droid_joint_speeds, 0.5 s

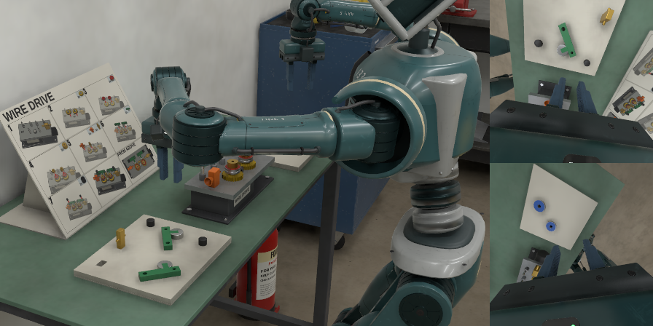R joints 106 73 -94 115 -80 99 -87, 387 -332 186, 0 0 -100, -77 -64 0, 45. L joints 94 43 -93 97 -87 89 -35, 480 193 122, 0 -1 -100, 100 0 0, 23. Torso joints 406. Base. Camera -234 1415 791, 37 -83 -41, -91 -42 3

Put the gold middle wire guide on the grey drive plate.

[0.01, 0.00, 0.01, -0.01, 0.01, 0.01, 0.00, 0.60, 0.00, 0.25, -0.11, -0.41, 0.00, -0.08, -0.67, 0.70, -0.006, 0.000, 0.000, 0.000]
